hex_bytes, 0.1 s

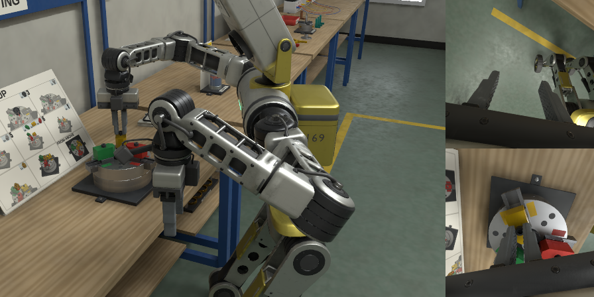R -286 579 1344, 0 100 0, 100 0 5, 12. L -77 504 768, 0 100 0, 10 0 100, 62. Base. Camera 725, 1 43 90, 100 -2 0

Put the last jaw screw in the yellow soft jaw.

800800800802804ACEFFF80080080080080080070C800800800
